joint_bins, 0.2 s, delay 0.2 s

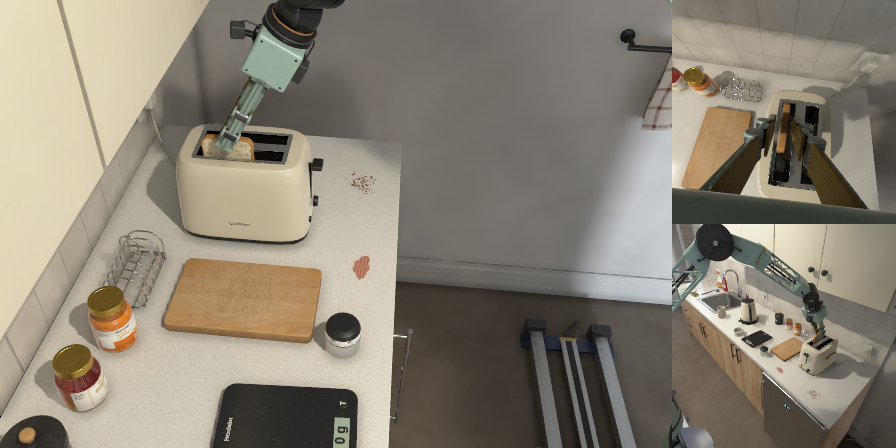R joints 24 42 83 22 31 -41, 999 -350 244, 48 0 -88, 1 -100 0, 32. Torso joints 195. Camera 706 645 925, 7 -74 -66, -99 -10 2

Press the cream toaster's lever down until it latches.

129 123 131 128 130 127 47 128
